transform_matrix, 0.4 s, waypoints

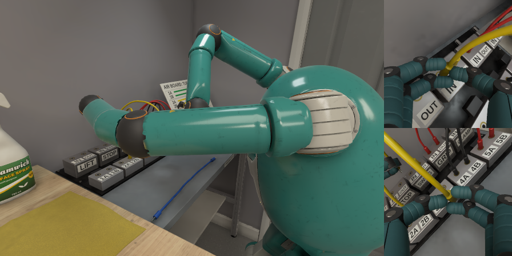R 469 -45 976, 66 -50 -56, -75 -54 -39, 0, tips 0 -9 130, 12 12 131, -12 5 130. L 681 -58 962, 24 -77 -59, -87 -44 22, 0, tips 0 10 130, 12 -10 131, -12 0 126. Base. Camera 178 650 1262, 24 -91 -33, -96 -26 3
right matrix: 0.111 -0.746 0.657 0.469 -0.671 -0.544 -0.504 -0.045 0.733 -0.385 -0.561 0.976; gripper: 0.000; thumb: 0.000 -0.009 0.130; index: 0.012 0.012 0.131; middle: -0.012 0.005 0.130
left matrix: 0.433 -0.869 0.240 0.681 -0.463 -0.442 -0.768 -0.058 0.774 0.222 -0.594 0.962; gripper: 0.000; thumb: 0.000 0.010 0.130; index: 0.012 -0.010 0.131; middle: -0.012 0.000 0.126
base: 0.000 0.000 0.000

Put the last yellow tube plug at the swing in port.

right matrix: 0.111 -0.745 0.658 0.469 -0.671 -0.545 -0.503 -0.045 0.733 -0.385 -0.560 0.977; thumb: 0.000 0.001 0.122; index: 0.012 -0.007 0.116; middle: -0.012 0.011 0.134
left matrix: 0.434 -0.868 0.241 0.682 -0.452 -0.441 -0.776 -0.061 0.780 0.228 -0.583 0.962; thumb: 0.000 -0.001 0.123; index: 0.012 0.007 0.118; middle: -0.012 0.001 0.126
